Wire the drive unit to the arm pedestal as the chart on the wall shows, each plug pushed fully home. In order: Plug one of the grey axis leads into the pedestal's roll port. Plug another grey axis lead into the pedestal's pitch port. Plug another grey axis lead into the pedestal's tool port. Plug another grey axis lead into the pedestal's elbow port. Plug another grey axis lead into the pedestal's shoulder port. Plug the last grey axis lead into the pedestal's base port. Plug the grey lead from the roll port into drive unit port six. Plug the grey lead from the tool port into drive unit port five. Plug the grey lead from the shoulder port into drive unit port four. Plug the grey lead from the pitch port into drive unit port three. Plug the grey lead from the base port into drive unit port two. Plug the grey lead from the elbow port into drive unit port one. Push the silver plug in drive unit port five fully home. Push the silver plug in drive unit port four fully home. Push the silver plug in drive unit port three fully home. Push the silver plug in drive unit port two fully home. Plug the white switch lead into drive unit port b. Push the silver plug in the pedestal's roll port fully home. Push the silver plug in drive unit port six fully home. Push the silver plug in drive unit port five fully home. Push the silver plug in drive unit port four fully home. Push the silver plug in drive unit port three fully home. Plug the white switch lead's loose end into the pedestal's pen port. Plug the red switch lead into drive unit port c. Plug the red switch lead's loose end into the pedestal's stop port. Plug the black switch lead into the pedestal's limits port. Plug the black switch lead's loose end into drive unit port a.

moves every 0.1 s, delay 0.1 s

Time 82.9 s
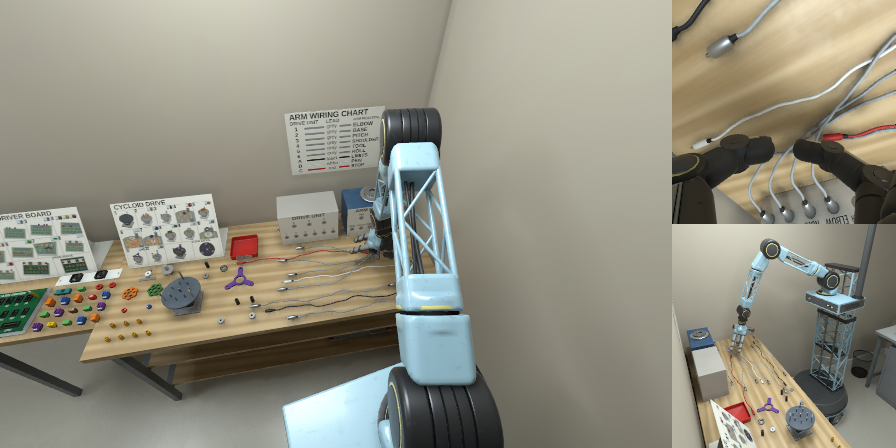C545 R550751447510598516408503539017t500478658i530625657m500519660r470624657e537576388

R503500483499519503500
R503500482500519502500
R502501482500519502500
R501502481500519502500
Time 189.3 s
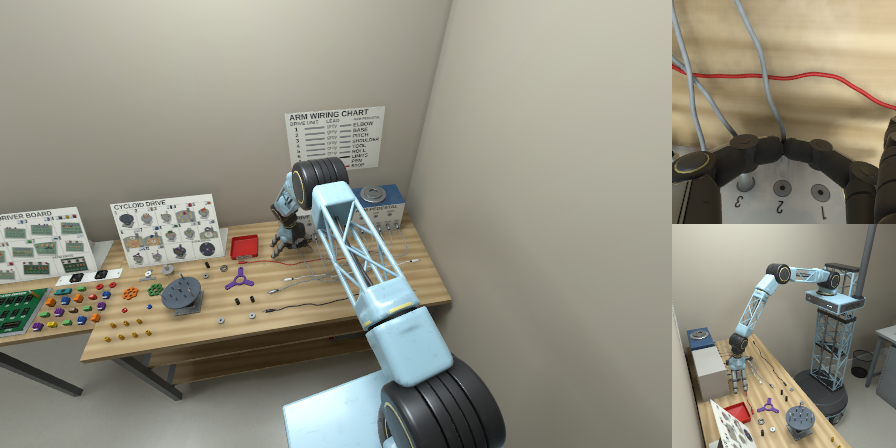C545 R455759467508599514402510485000t500487658i530615665m500509661r470617663e490606388

R499498504
R499497508501500500500
R499498509
R500500506
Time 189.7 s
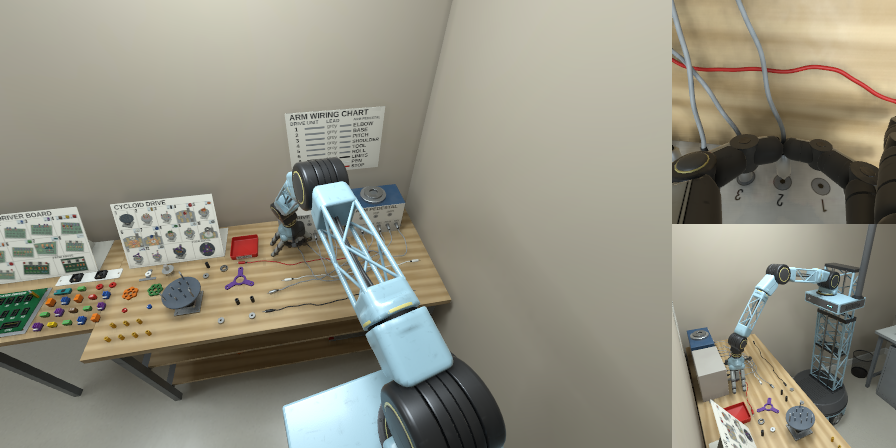C545 R454758469508599515402510485000t500487658i530615665m500509661r470617663e490607388

R500500505
R500500504
R499499503
hold
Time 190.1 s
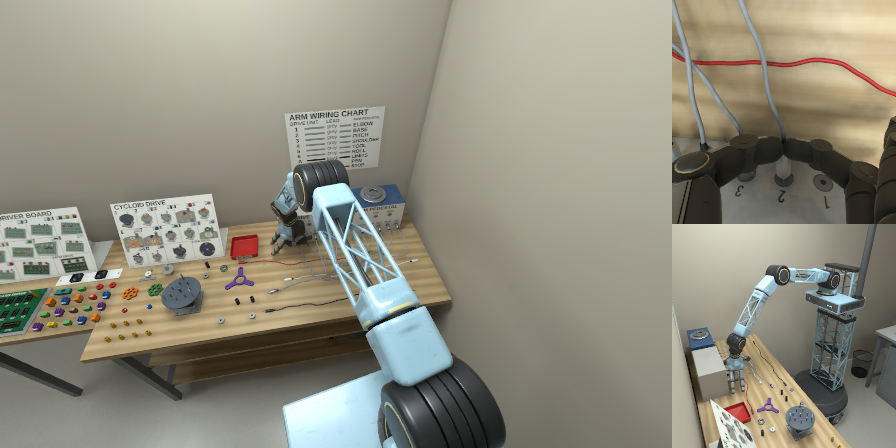C545 R454759470508599515402511485000t500487658i530615665m500509661r470617663e490608389

R499499502
hold
hold
R499498503502499500500
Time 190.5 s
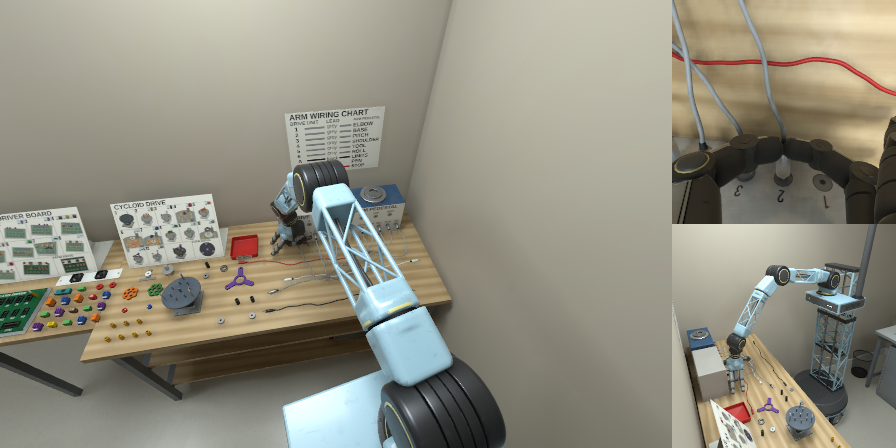C545 R454759471508599515402511485000t500487658i530615665m500509661r470617663e490608389

R498498504505497501500
R497497505506496501500
R497497506506497501500
R497497508505498501500
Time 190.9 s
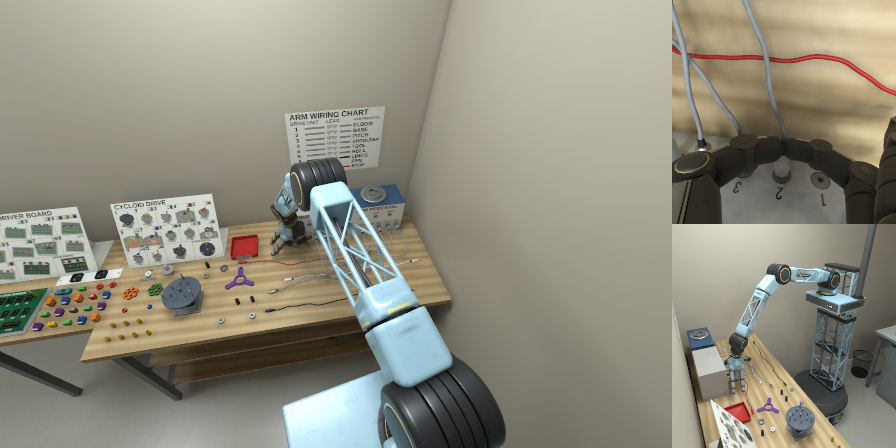C545 R454759471507598520402511482000t500486659i530615665m500509661r470617663e489606388

R496497509504498501500
R496496511
R497497509
R497497510
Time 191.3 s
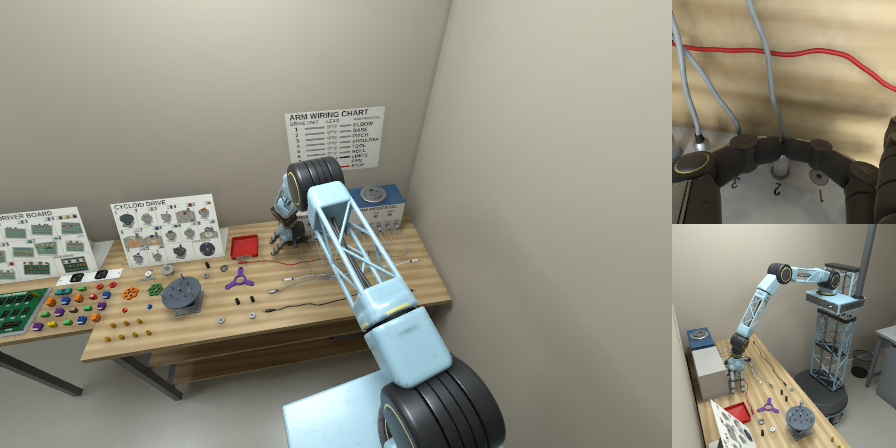C545 R453759472506597523402511482000t500486659i530615665m500509661r470617663e487605387

hold
hold
R498499505i500505496
R499500501t500501498m500498497r500502499
R499500501500499500500t500496499i500505496m500505499r500505496
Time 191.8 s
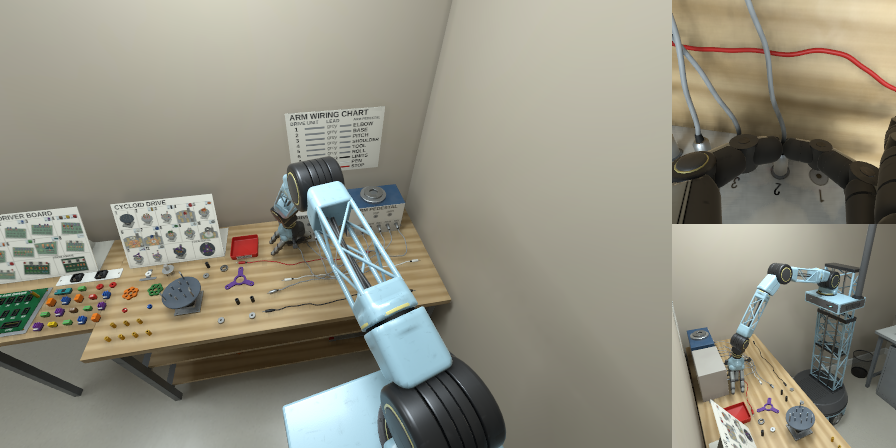C545 R453759472506597524402510482000t500486658i530616665m500509661r470617663e487605387

R500500501t500493500i500505496m500510500r500507494
Rt500493500i500505496m500510500
Rt500493501i500505496
Ri500505496m500503500r500505496
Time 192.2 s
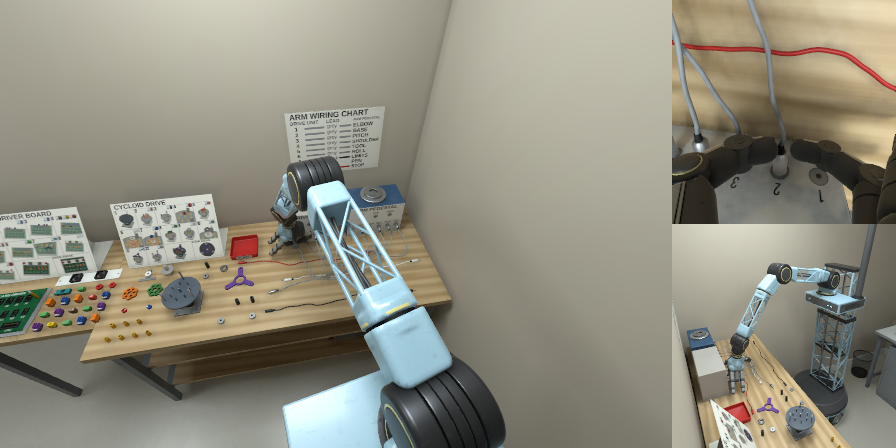C545 R453759472506597524402511481015t500480658i530621660m500518660r470621660e488605387

R500499499t500499500
R500495498r500503497
R501490496r500501499
R502483491i500502498
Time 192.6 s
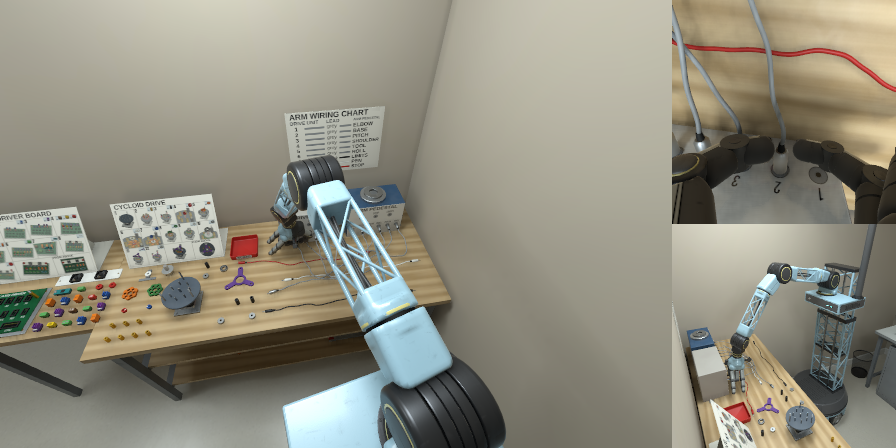C546 R453757471506597524402511481017t500478658i530623659m500519660r470625657e488603386

R503480483
R502484471
R501493460
R498500453500498500500
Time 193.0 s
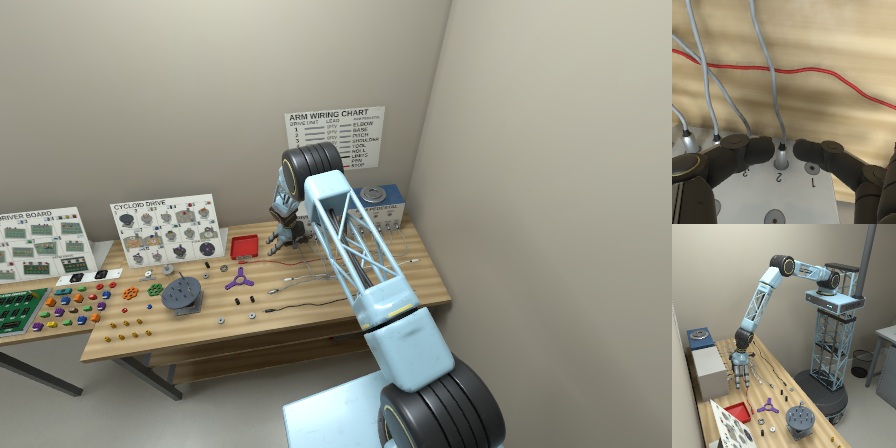C545 R454751463505597524402510481017t500479658i530623659m500519660r470625656e486594384

R498500454499495499500
R497500464498489499500i500503497
R498500477497484499500
R498500485497481499500
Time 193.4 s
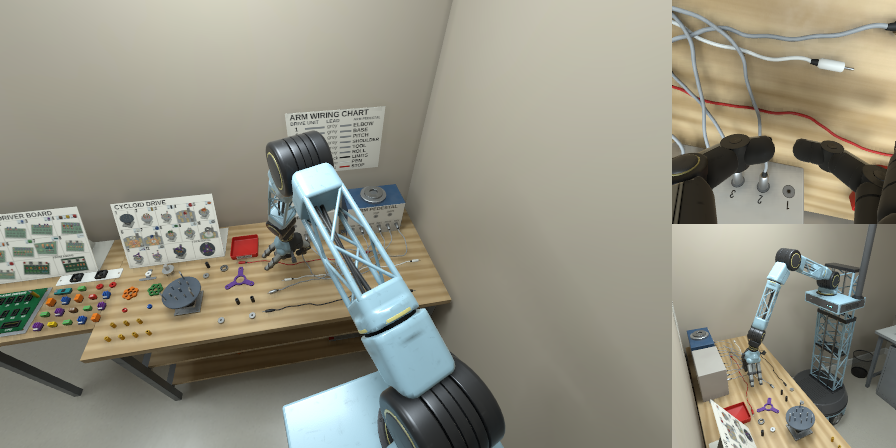C545 R453751446503597523406511467017t500479658i530623659m500519660r470625657e482584378

R497500486497480499500
R496500485497480500500
R495500486496480500500
R495500487496480500500
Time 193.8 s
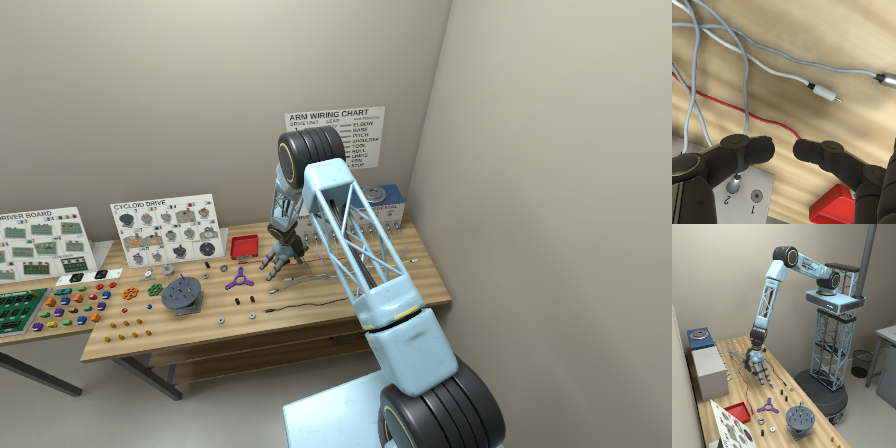C545 R451751440498598519419510442017t500479658i530622659m500519660r470625657e489582380

R494499487497480500500
R493499486497480500500
R493499487497480499500
R493500487497481499500
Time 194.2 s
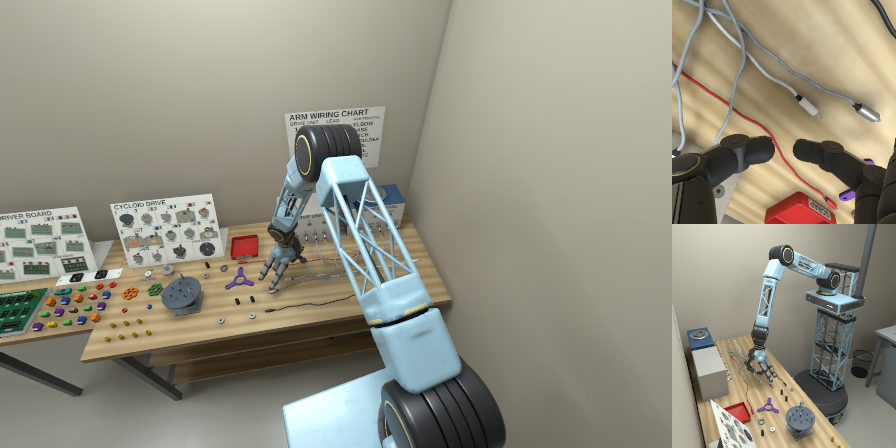C545 R449751435494599515436508423017t500479658i530622659m500519660r470625657e495582383

R492500487497481500500
R492501487497480500500
R492501488497480500500
R492502488497480500500
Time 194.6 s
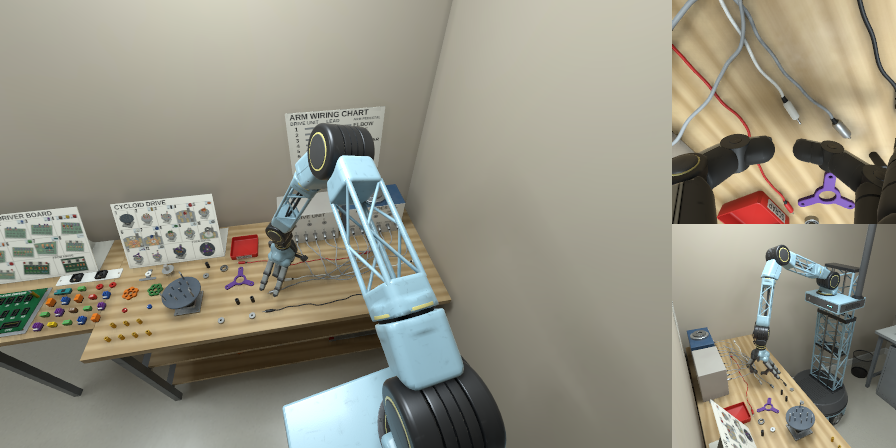C545 R446751430492599509461506408017t500479658i530622659m500519660r470625657e502584386

R491502487497480500500
R492503488497480500500
R493505488497481499500
R494507488496481499500
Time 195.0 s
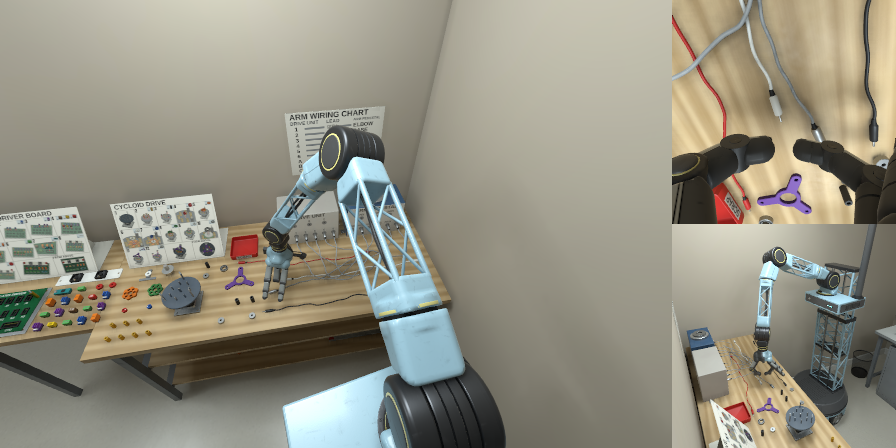C545 R442753424491600502491501400017t500479658i530622659m500519660r470625657e509589390

R494508489497480500500
R495510491497480500500
R495512492497481500500
R496514492497482500500
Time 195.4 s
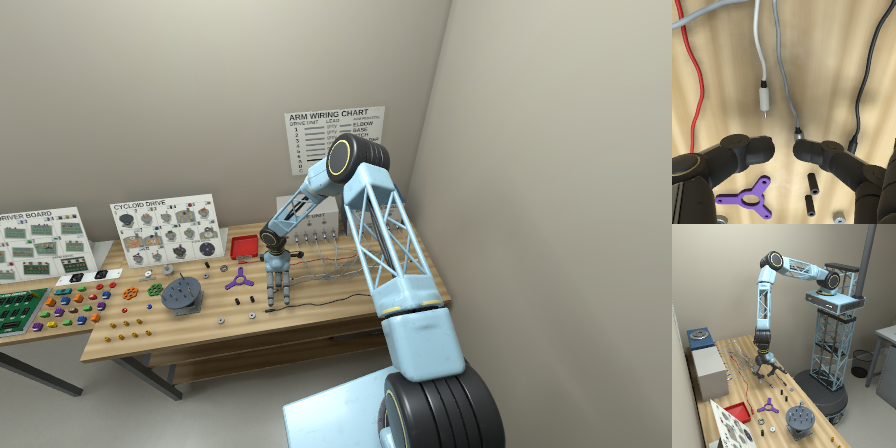C545 R440756420492600496516498401017t500479658i530622659m500519660r470625657e512595393

R497515493498484500500
R498517492498490500500
R498517493499496500500
R498511496
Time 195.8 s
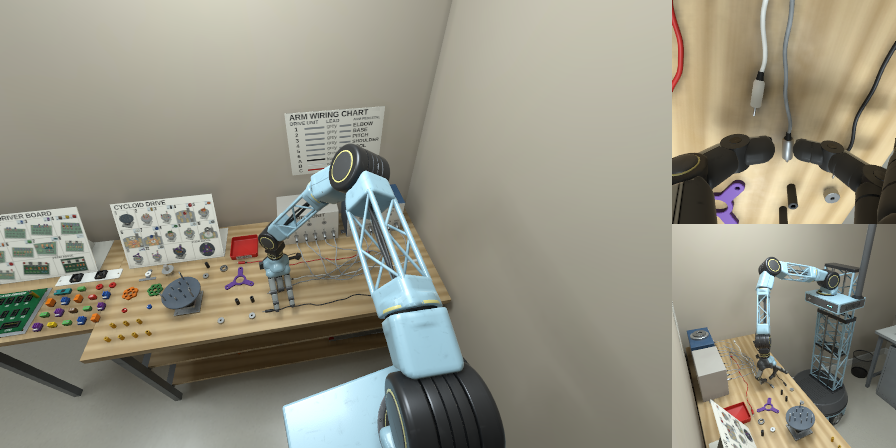C545 R439763416494599491535494406017t500479658i530622659m500519660r470625657e514605395

hold
hold
hold
hold
R502508497
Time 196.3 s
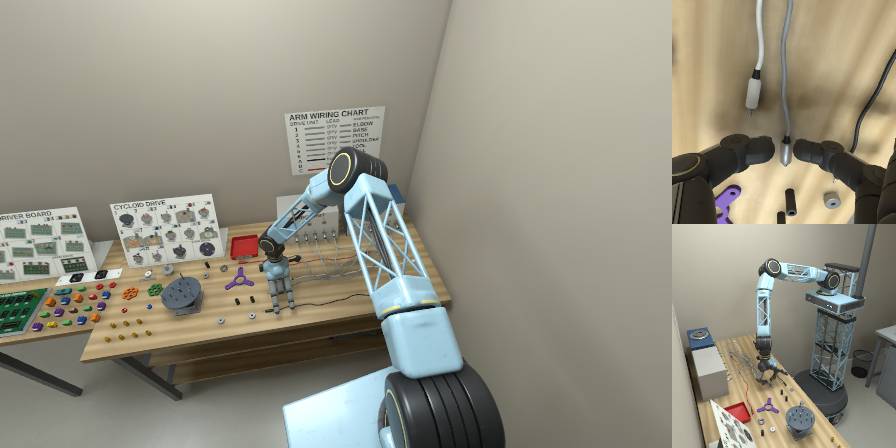C545 R438764416494599492534494406017t500479658i530622659m500519660r470625657e513605395

R502515495
R500517495
R497512498
R497507498
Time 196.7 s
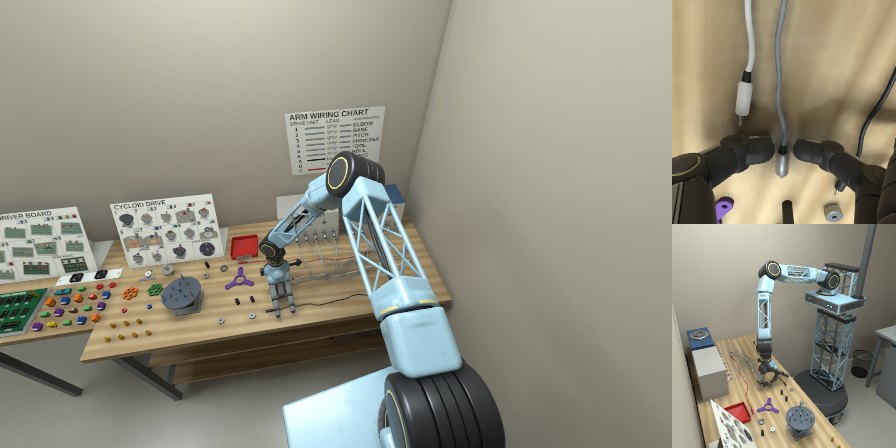C546 R438770415494599492534494406017t500479658i530622659m500519660r470625657e511609396

hold
hold
R500500500500499500500
hold
hold
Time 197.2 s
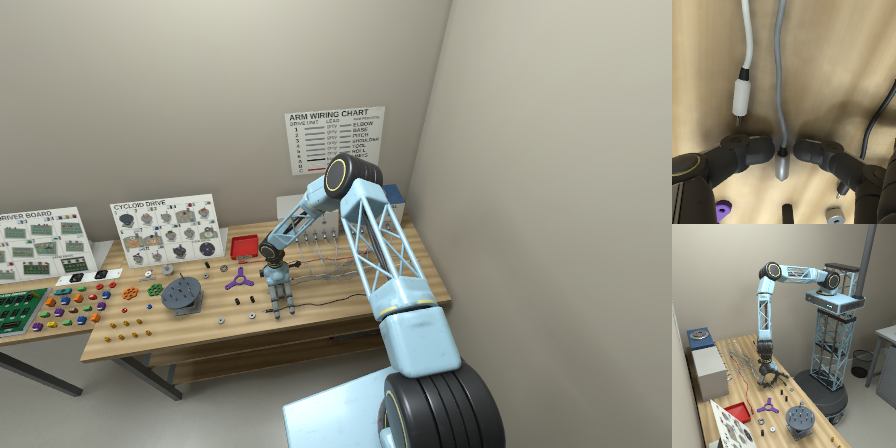C545 R438771414494599492535495407017t500479658i530622659m500519660r470625657e510610396

Rt500503500i500502498m500497500
Rt500505500m500495500
hold
Rt500504500i500503497m500495500
Rt500503500m500495500
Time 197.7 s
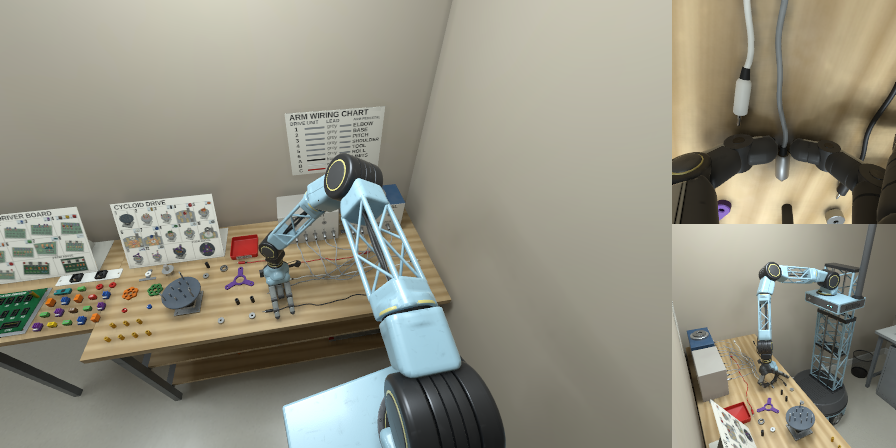C545 R438771414494599492535495407010t500482657i530621660m500515660r470625657e510610396

Rt500503500m500495500
Rt500503500m500495500
Rt500499500m500495500
Rt500503498i500502498m500495497r500497502
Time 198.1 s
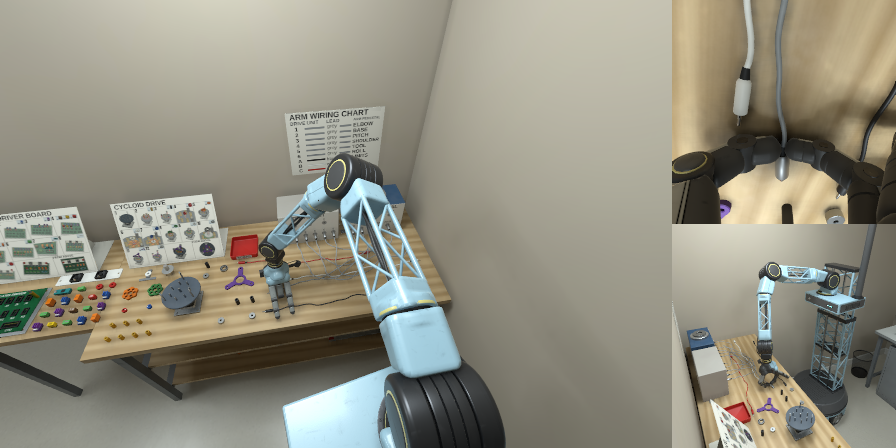C545 R438771414494599492535495407002t500485658i530621660m500511661r470625657e510610396

Ri500501499m500494497r500496504
Rt500504498i500501499r500495504
Ri500501499r500495504
hold
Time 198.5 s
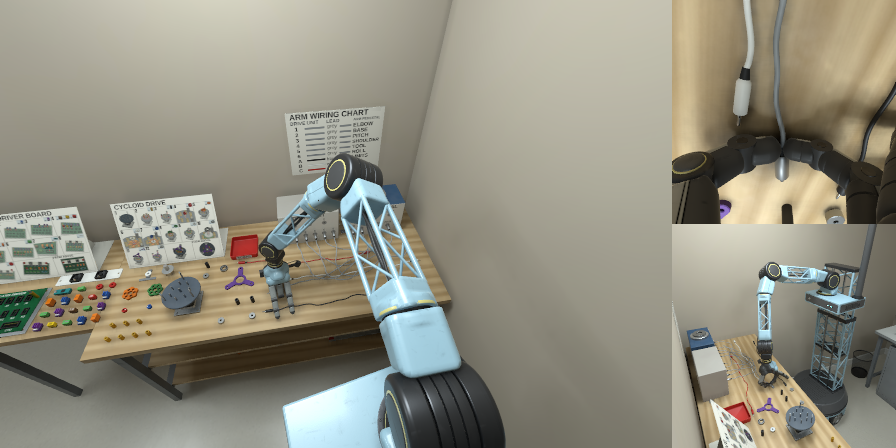C545 R438771414494599492535494407001t500485658i530619662m500509660r470621660e510610396

hold
Rr500499501
hold
R500499500
R500497500
R500494500
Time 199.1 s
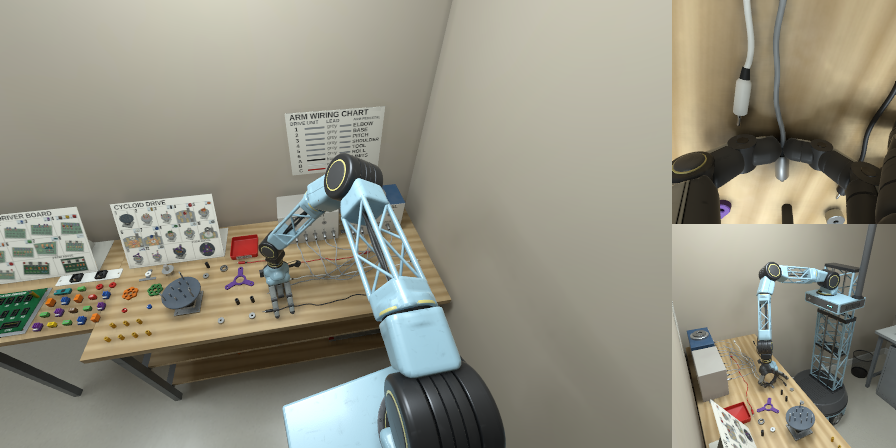C545 R438770414494599492535494407001t500485658i530618663m500509660r470617663e511610396

R500490500
R500487500
R501484500
R501487500
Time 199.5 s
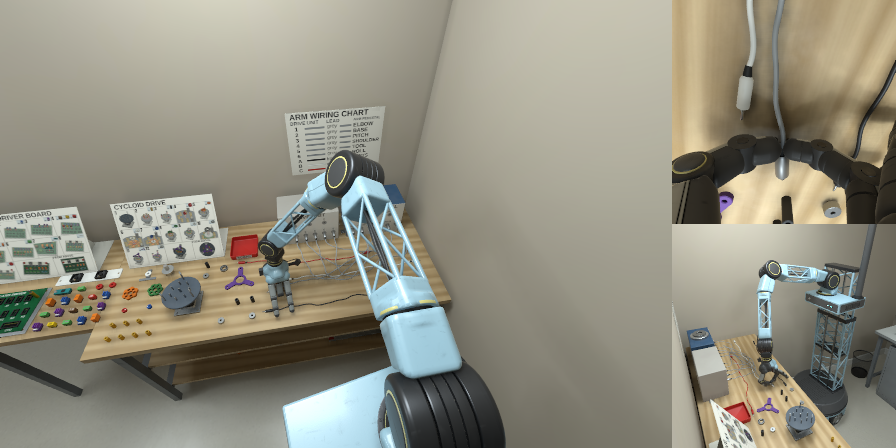C545 R438767414494599492535495407001t500485658i530618663m500509660r470617663e511607395

R500493500
hold
hold
hold
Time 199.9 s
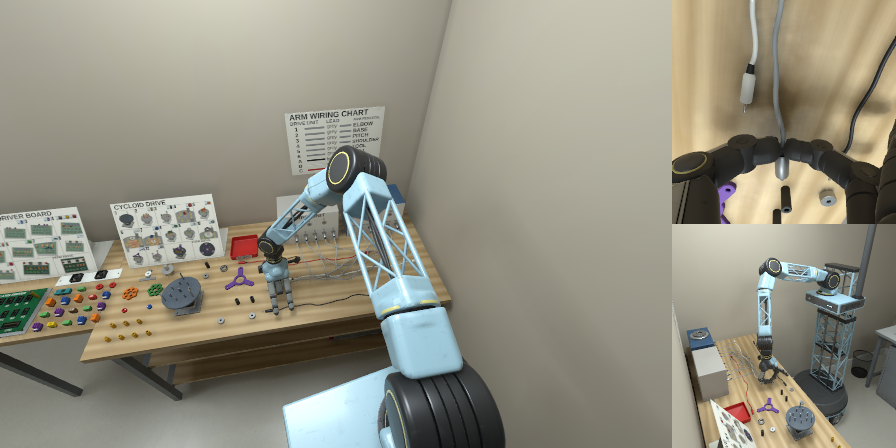C545 R438764414494599492535495407001t500485658i530618663m500509660r470617663e512604395

R502492502501506500500
R502484505501511500500
R502480507502516500500
R503484507502518499500
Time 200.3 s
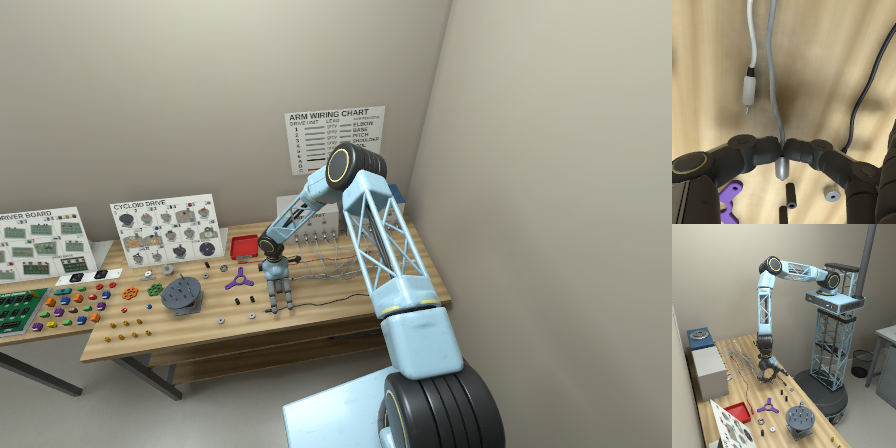C546 R438761415493600493528495404001t500485658i530618663m500509660r470617663e512601394

R503487509502519499500
R503489511502519499500
R504491514502520500500
R505494515502520500500
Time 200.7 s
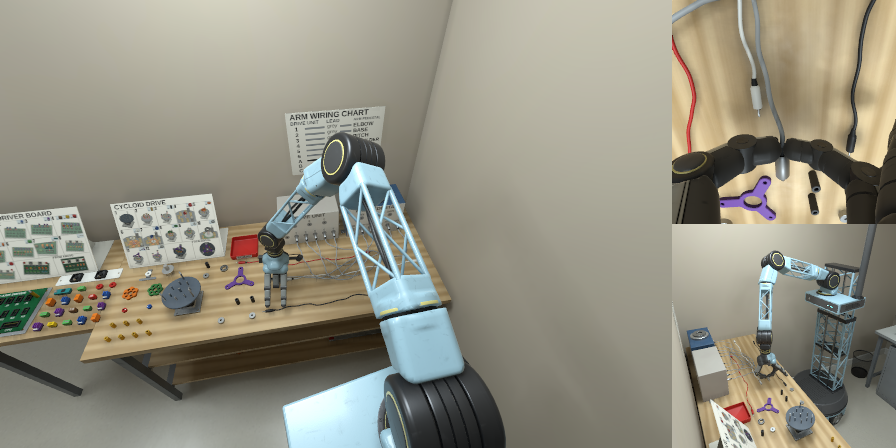C545 R440755419493600498502498400001t500485658i530618663m500509660r470617663e509593391

R506497516503519500500
R505498516503519499500
R505499516502519499500
R504499516502519500500
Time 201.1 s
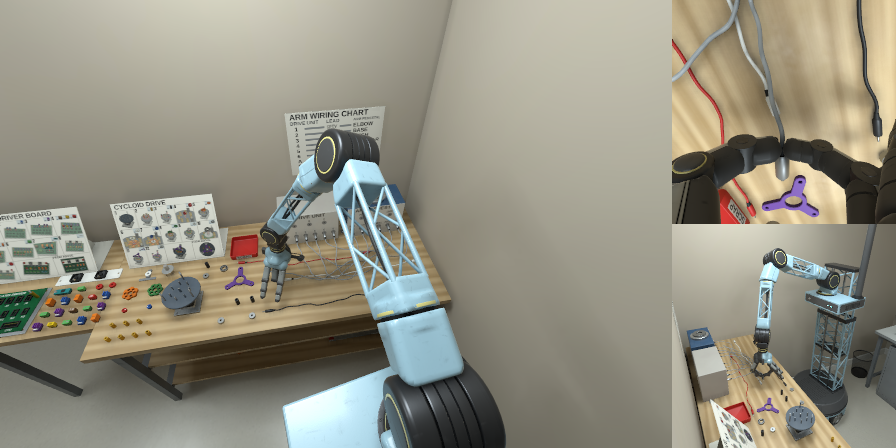C545 R442753426493600503474501403001t500485658i530618663m500509660r470617663e505589389

R505501516503519500500
R505501516503520499500
R504501516503520499500
R505501517502519500500
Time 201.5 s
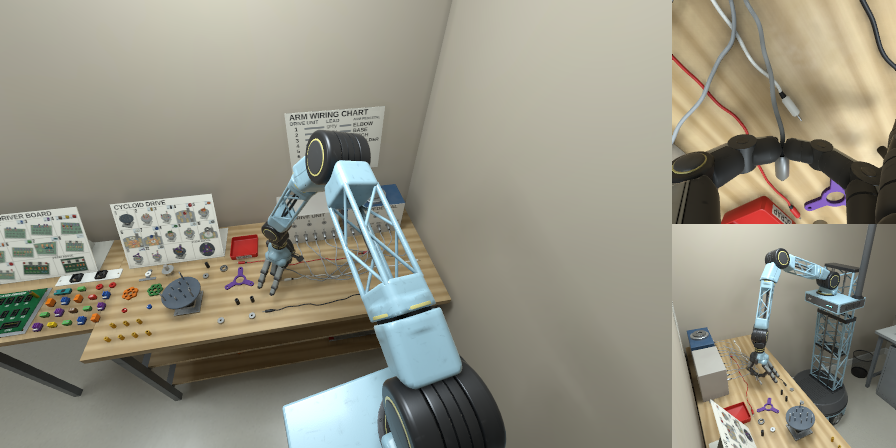C545 R443754432495600508449504414001t500485658i530618663m500509660r470617663e499588387

R504502516502519500500
R504502516502519499500
R502503516503519499500
R502502517503520500500
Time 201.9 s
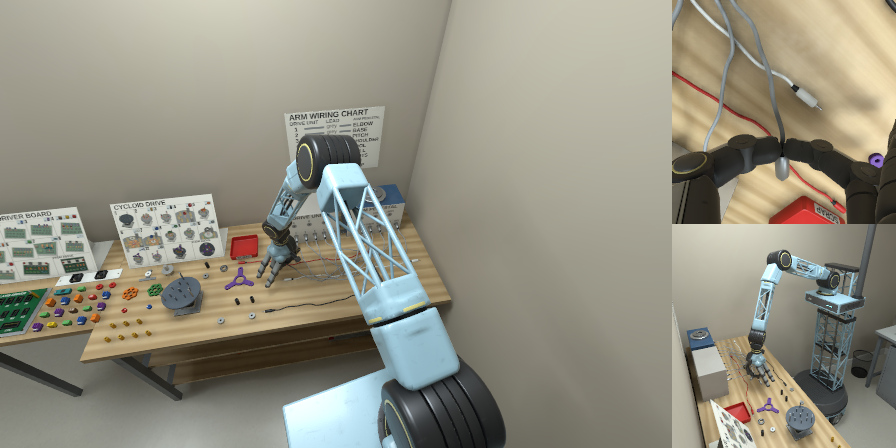C545 R445754440499599512425507434001t500485658i530618663m500509660r470617663e493590385

R502503516503520500500
R501503517503519499500
R499505516502519499500
R499505516502519500500
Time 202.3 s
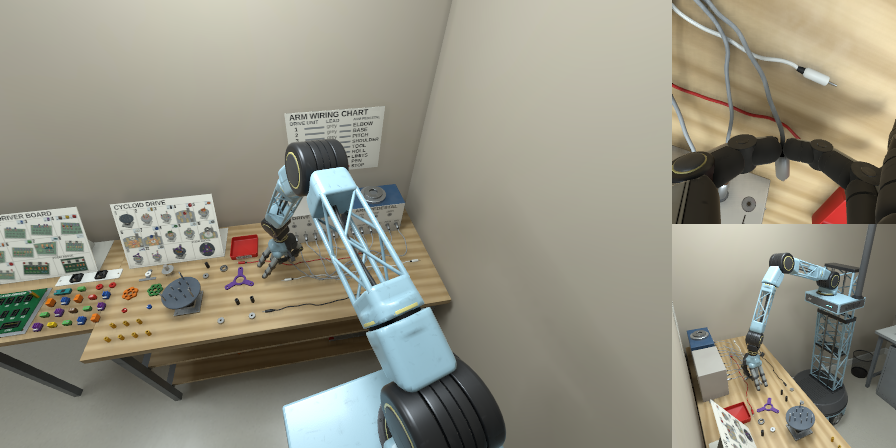C545 R446756446502599515411509455001t500485658i530618663m500509660r470617663e488592383

R499505517503519500500
R497505519503517500500
R495507524502511499500
R495507530
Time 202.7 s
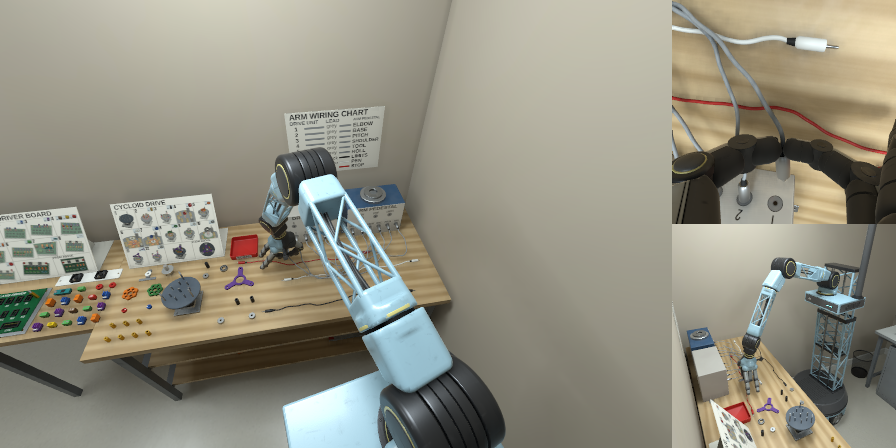C545 R445758453507598517403510480001t500485658i530618663m500509660r470617663e482598383

R496505528500500500500
R497502521i500502498r500499501
R498500511i500501499r500498502
Rr500497502
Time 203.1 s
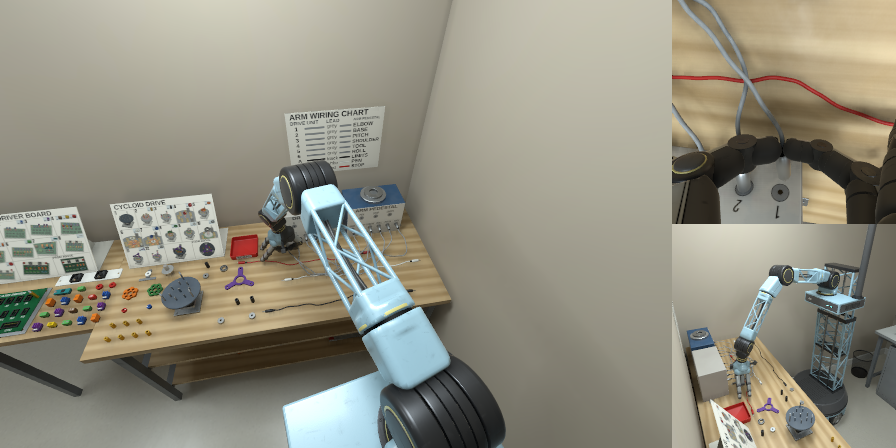C546 R443760464508598517402511484001t500485658i530617663m500509660r470617663e483607385

Rr500498501
Rr500500499
R500499500i500503498r500499500
hold
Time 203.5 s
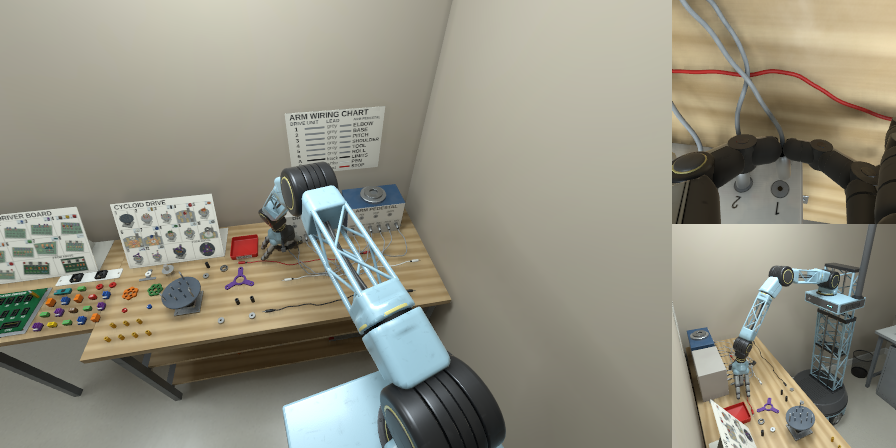C545 R443760465508598517402511483001t500485658i530616665m500509660r470614665e484608386

hold
hold
R500499501
hold
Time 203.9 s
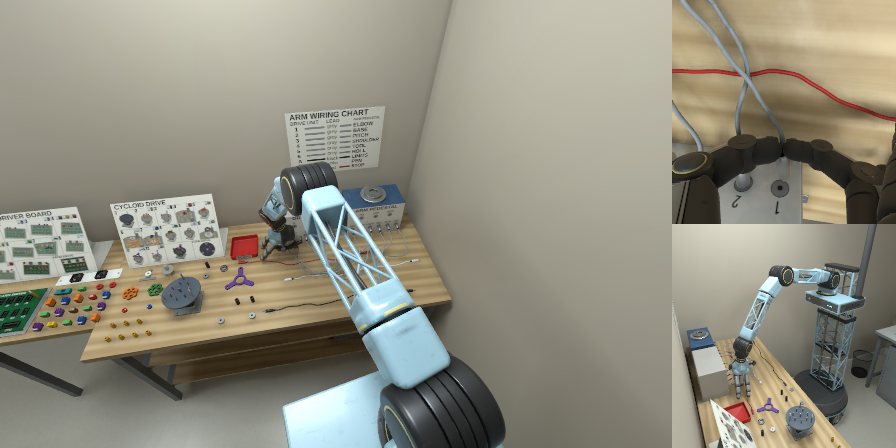C545 R443760465508598517402511483001t500485658i530618663m500509660r470614665e484608386

hold
hold
hold
R500499503498503500500
R501497505497505500500
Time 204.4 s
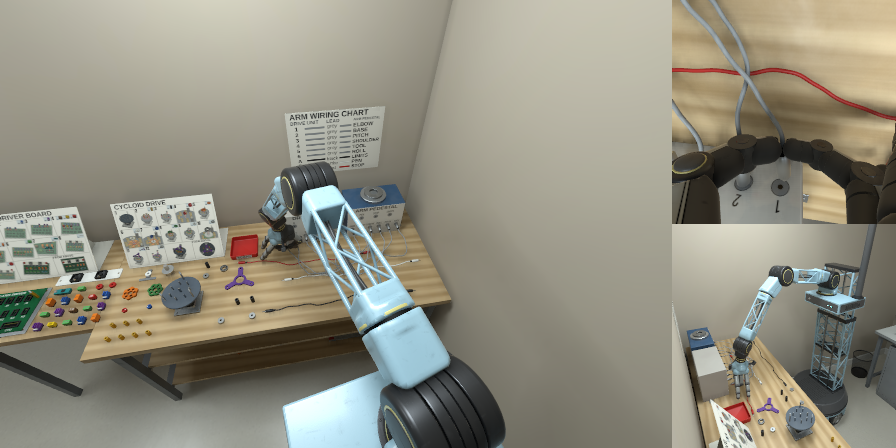C545 R443760465508598517402510484001t500485658i530618663m500509660r470614665e484609386

R501497507497504500500
R500498505499502500500
R499500504
R499500504
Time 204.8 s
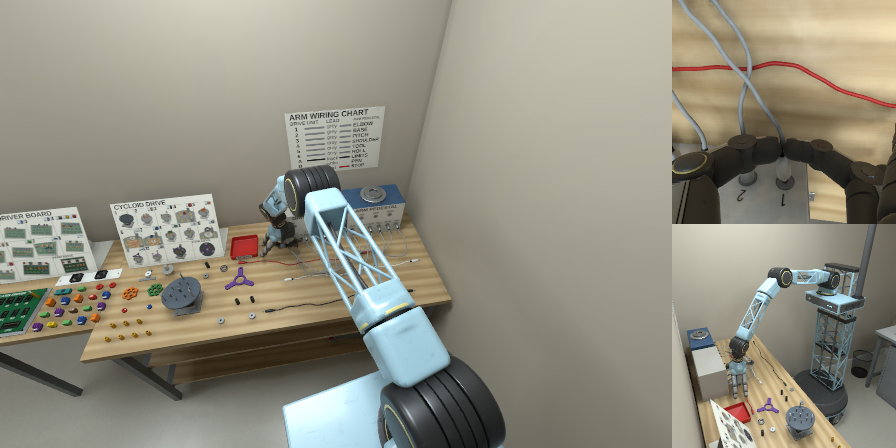C545 R443759468509599514401510488001t500485658i530618663m500509660r470614665e485611387

R499500503
hold
Rr500500501
hold
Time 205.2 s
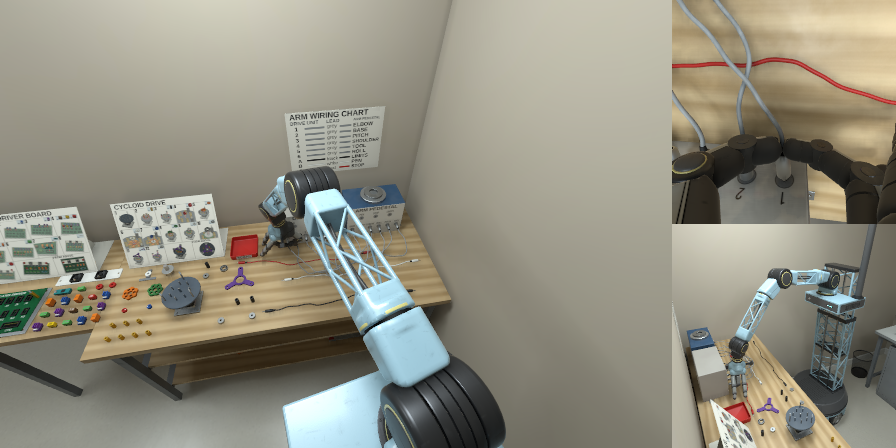C545 R443759468509599514401510488001t500485658i530618663m500509660r470614665e485612387

Rr500501500
R500499502501499500500i500501499r500501499
R499499502503497500500
R498498503505495501500r500502498
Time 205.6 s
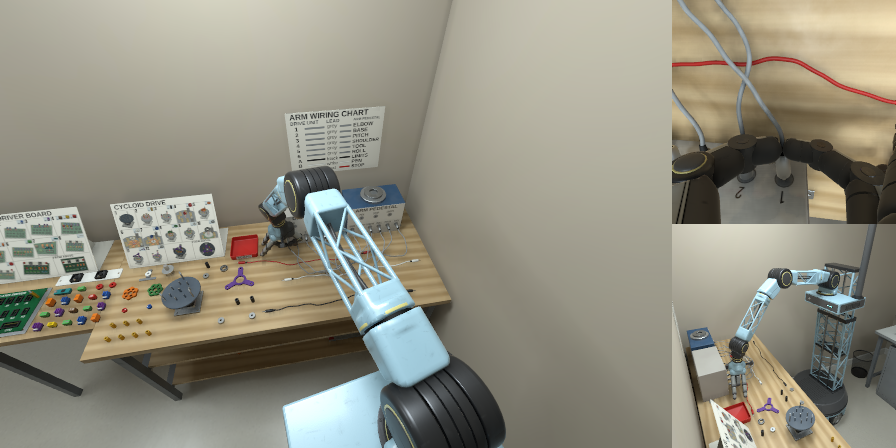C545 R443759469508599515401510487001t500485658i530618662m500509660r470615665e485612387

R497498504506495501500i500499500
R497497506505495501500
R497497507
R497497509502498500500
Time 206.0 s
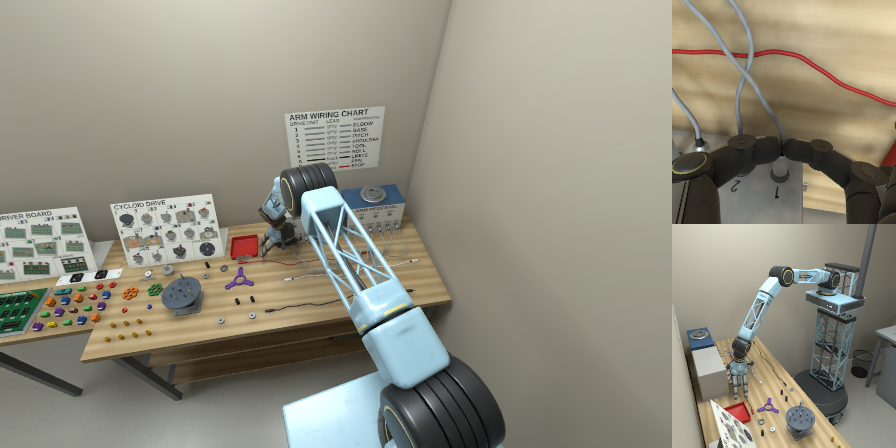C545 R442759469506597522402510481001t500485658i530617663m500509660r470616664e483609386

R498498510t500505498i500499501m500495497
R497498510
Rt500506497i500498502m500493496r500499501
hold
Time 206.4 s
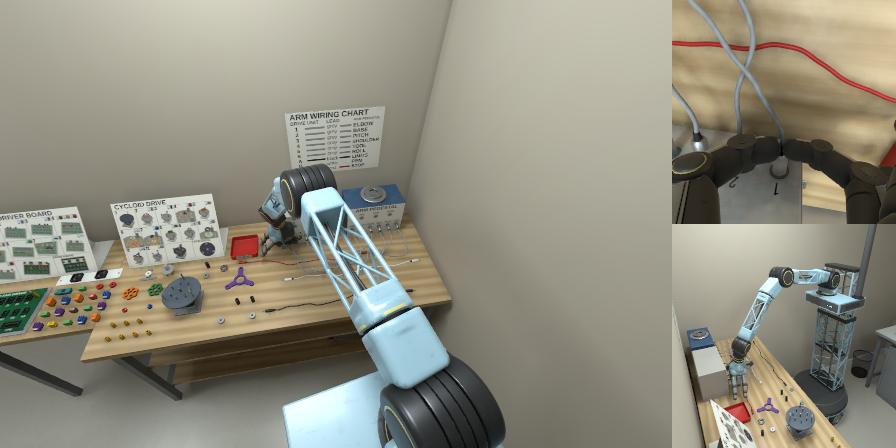C545 R442759471506597522402511481001t500484659i530616664m500509660r470616664e483610386

Rt500507496i500497502m500492495r500497502
hold
Ri500498502m500491495r500498502
R499499503t500504497i500502499m500495496r500502499
R500500501t500499499i500507495m500504499r500507495
R500500500t500495500i500510492m500509500r500510492
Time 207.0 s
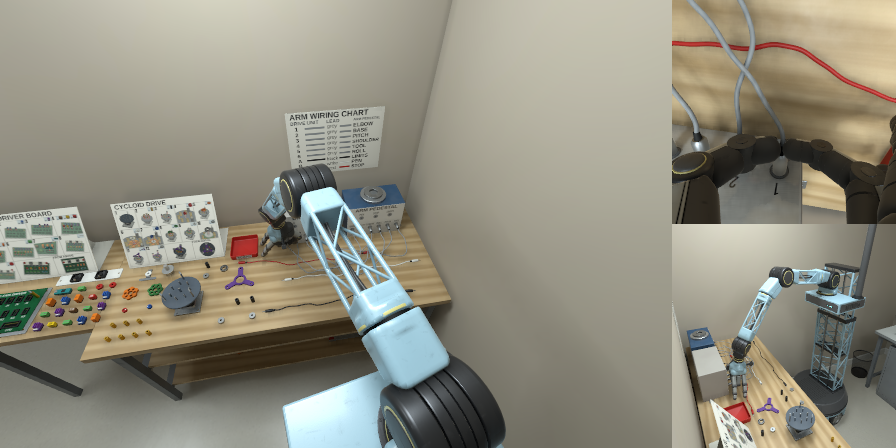C545 R442759471506597523402511481001t500484658i530615665m500509660r470615665e483609386

Rt500494500m500510501
Rt500494500m500508501
Rt500497499i500502498m500503500r500502498
Rt500499500m500501500
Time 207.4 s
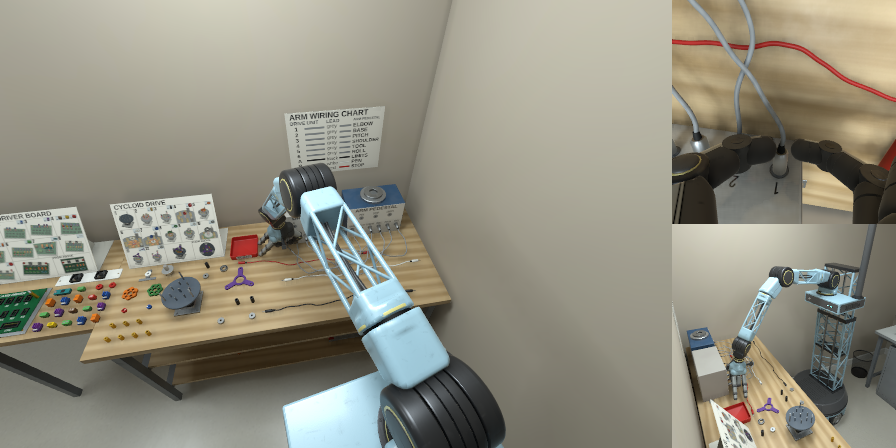C545 R442759470506597523403511480015t500479658i530624658m500518660r470624658e483609385

R500499500
R500495499r500502498
R501490496
R502483490
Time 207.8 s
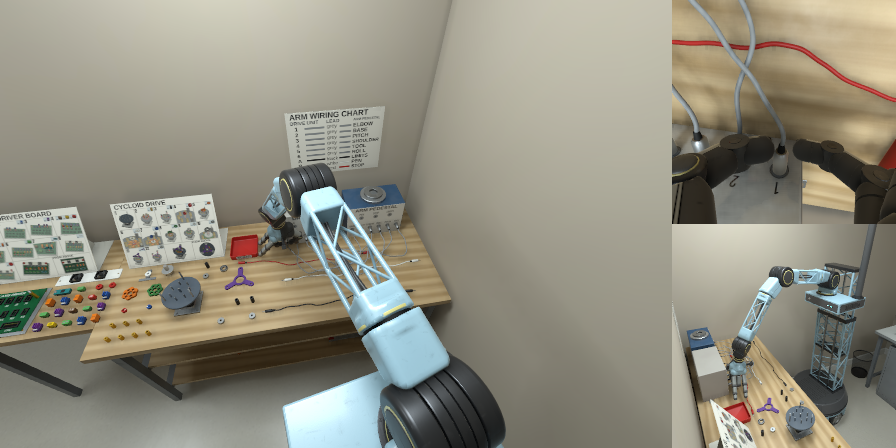C545 R442758470506597523403511480017t500478658i530625657m500519660r470622659e483608385

R504479483
R509480474
R515486466500500500500
R523489460
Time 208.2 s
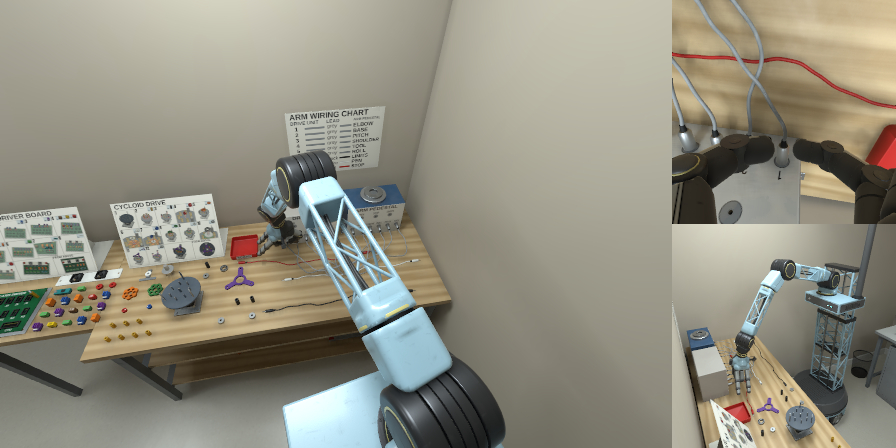C545 R444751464506597523402511480017t500478658i530625657m500519660r470622659e483597382

R531488463500500501500
R541489483499500503500
R547492506498500505500
R548497527498500506500
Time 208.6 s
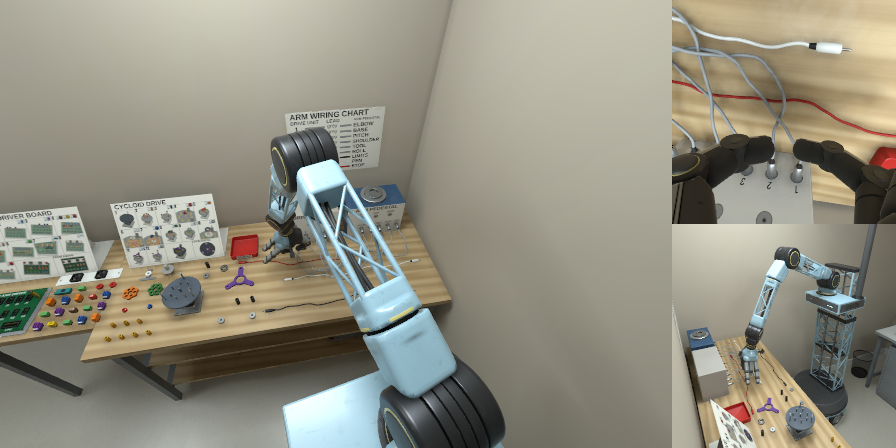C545 R458746452503597524402508480017t500478658i530625657m500519660r470622659e491581381

R543500535498500507500
R539501537498500507500
R538502537498500507500
R536506532499500506500
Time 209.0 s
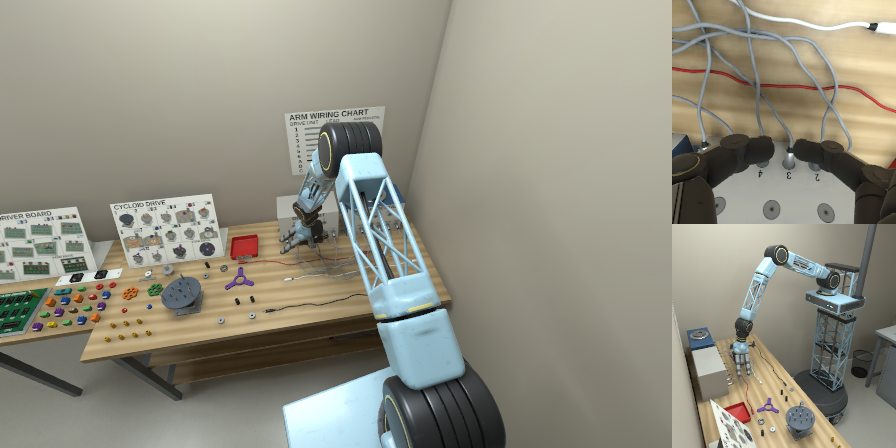C545 R473746463495598522402500480017t500478658i530625657m500519660r470622659e510584388

R530510524500500505500
R521513514500500503500
R514513507
R508509502
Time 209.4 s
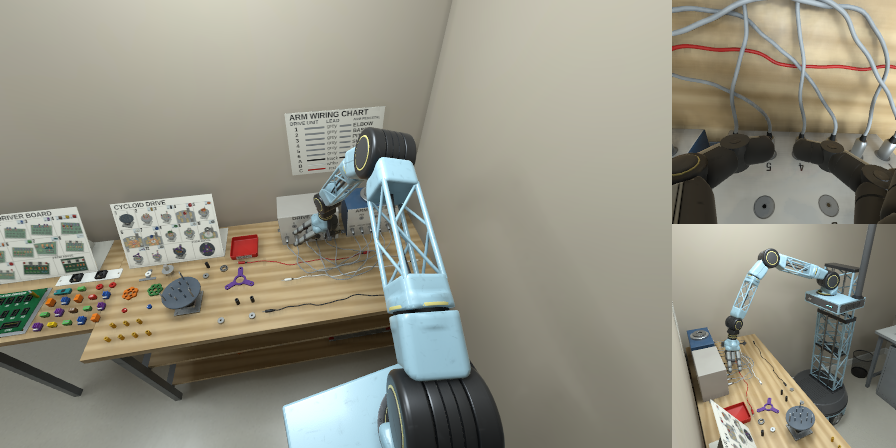C545 R485750474489597520402493480017t500478658i530625657m500519660r470622659e529593395

R503504500
hold
hold
hold
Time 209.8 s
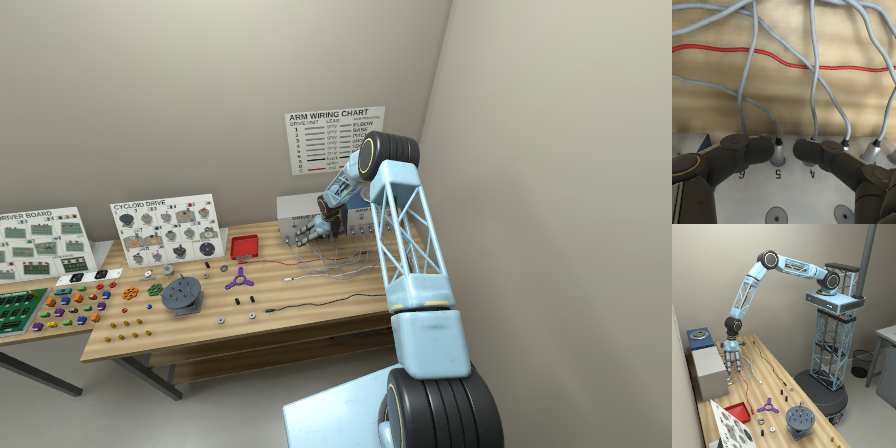C545 R487752474489597521402493480017t500478658i530625657m500519660r470622659e530594395

R500504503
R500509506
R500513508
R500513508
R500511506
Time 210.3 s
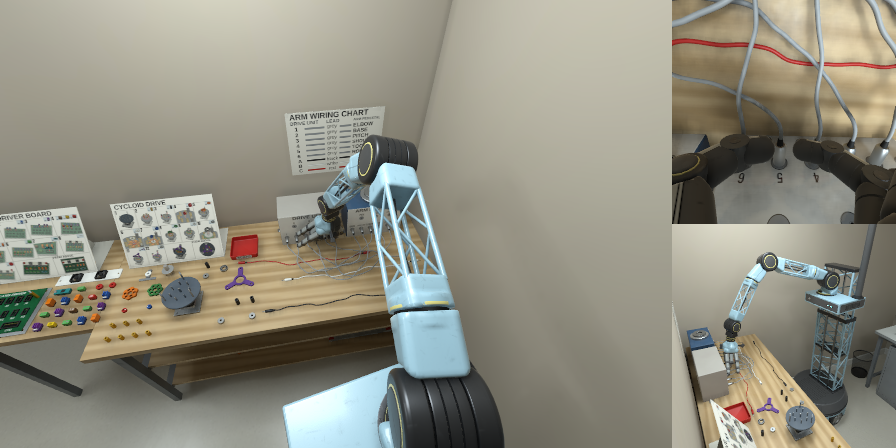C546 R487756476489597520402493480017t500478658i530625657m500519660r470622659e530599396

R500509503
R500506501
R500502501
hold
